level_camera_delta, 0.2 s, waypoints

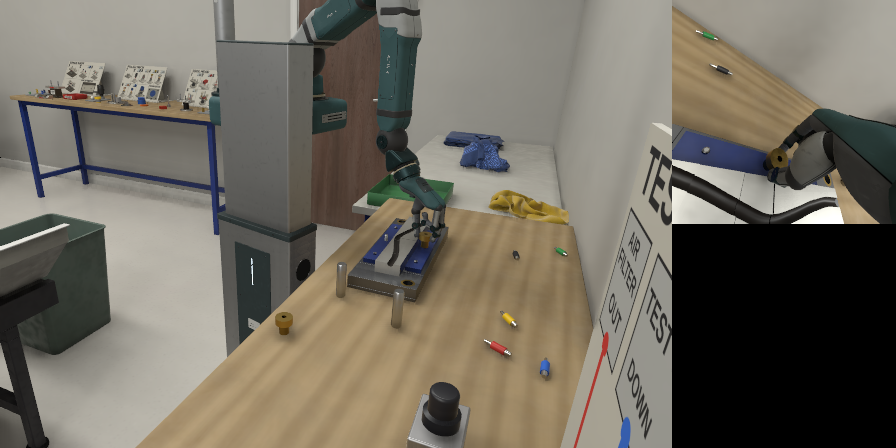R 229 414 1017, 0 100 0, 69 0 -73, 15, tips 12 26 125, 16 66 125, 7 45 69. Base. Camera 490, 1 36 93, 100 -4 0

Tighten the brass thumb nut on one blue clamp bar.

R500500500500499500507t502495500i500506500m500500499 B500500500
